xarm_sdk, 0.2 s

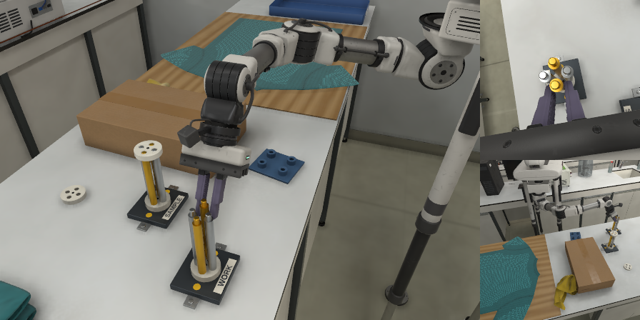R 436 679 151, -13 48 -87, 96 26 0, 15. Base. Camera 104 1039 634, 47 -64 -61, -81 -58 -1
arm.set_servo_cartesian([436.3, 679.5, 151.1, 179.7, -29.9, 105.4])
arm.set_gripper_position(117)
base.move(0.0, 0.0, 0.0)

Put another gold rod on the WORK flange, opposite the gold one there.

arm.set_servo_cartesian([436.4, 679.6, 147.2, 179.8, -29.9, 105.4])
arm.set_gripper_position(0)
